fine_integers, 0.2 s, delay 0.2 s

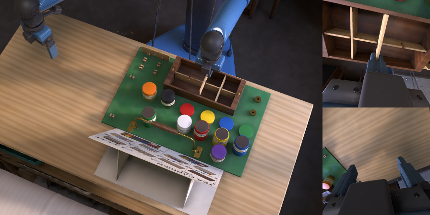R 602 -302 233, 0 0 -100, -20 -98 0, 94. L 343 221 91, -8 0 -100, 10 -100 0, 3. Base. Camera 1191 489 1614, -38 -21 -90, -48 88 0
60196,-30197,23348,31214,-3231,19,9400,34298,22129,9086,-31353,-1509,1199,284,0,0,0

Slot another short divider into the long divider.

60204,-30199,23339,31214,-3231,16,9400,34330,22079,8204,-31417,-1525,129,0,16,-13,-3
